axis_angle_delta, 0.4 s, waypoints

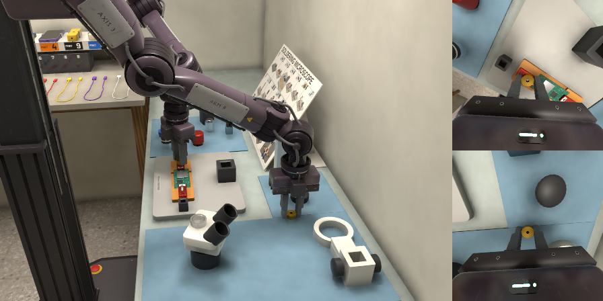R 526 -174 17, 0 0 -100, 100 1 0, 24. L 260 74 49, 1 1 -100, 50 -87 0, 26. Base. Camera 269 -968 655, 10 86 -49, 99 -12 -1

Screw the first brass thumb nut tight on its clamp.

right position: 0.0 0.0 0.0; rotation: 0.12 -0.99 -0.03 0.1; gripper: 1.2
left position: 0.0 -0.1 0.1; rotation: -0.27 0.96 0.04 0.1; gripper: 1.9
base: 0.0 0.0 0.0
